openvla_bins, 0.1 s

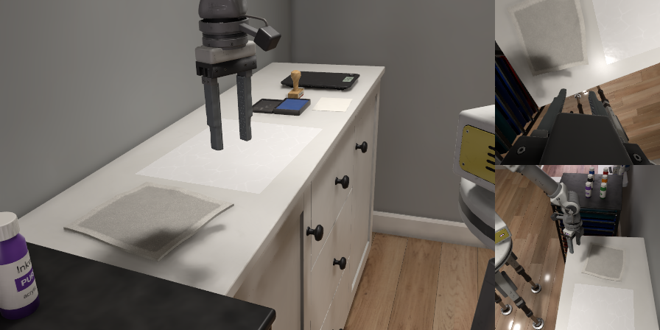R -24 -42 791, 5 92 38, 75 -28 59, 44. Camera 1207, -4 -92 -38

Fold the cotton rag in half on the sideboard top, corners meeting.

117 141 123 129 121 125 140
